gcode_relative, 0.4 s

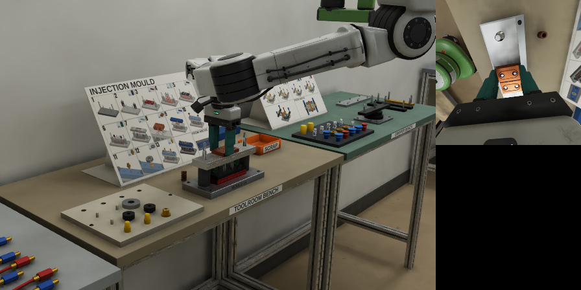R 784 -97 110, 0 0 -100, 95 -30 0, 46. Base. Camera 223 1240 570, 38 -88 -30, -92 -40 2

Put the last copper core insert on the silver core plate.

G91 G1 X0.0 Y0.2 Z-0.8 A0.1 B0.2 C0.0 S60.8
